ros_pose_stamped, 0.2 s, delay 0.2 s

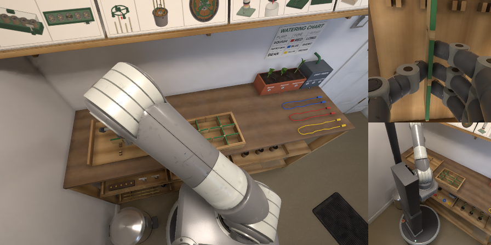R 390 481 97, 12 3 -99, 95 29 12, 0, tips 0 -13 176, 30 10 178, 0 10 178, -30 10 178. Base. Head 5 58. Camera 9 163 885, 53 5 -85, 9 -100 0
pose: {position: {x: 0.3900, y: 0.4811, z: 0.0967}, orientation: {x: 0.592, y: 0.803, z: 0.048, w: 0.037}}
gripper: {position: 0.0000}
thumb: {thumb_x: 0.0000, thumb_y: -0.0126, thumb_z: 0.1756}
index: {index_x: 0.0303, index_y: 0.0098, index_z: 0.1780}
middle: {middle_x: 0.0000, middle_y: 0.0100, middle_z: 0.1777}
ring: {ring_x: -0.0303, ring_y: 0.0099, ring_z: 0.1782}
base: {forward: 0.0000, left: 0.0000, turn_left: 0.000}
head: {pan: 0.088, tilt: 1.012}

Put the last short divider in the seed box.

pose: {position: {x: 0.3959, y: 0.4567, z: 0.1294}, orientation: {x: 0.570, y: 0.820, z: 0.047, w: 0.033}}
thumb: {thumb_x: 0.0000, thumb_y: 0.0085, thumb_z: 0.1645}
index: {index_x: 0.0303, index_y: -0.0009, index_z: 0.1735}
middle: {middle_x: 0.0000, middle_y: 0.0003, middle_z: 0.1734}
ring: {ring_x: -0.0303, ring_y: -0.0010, ring_z: 0.1735}
base: {forward: -0.0001, left: 0.0000, turn_left: 0.000}
head: {pan: 0.090, tilt: 1.012}
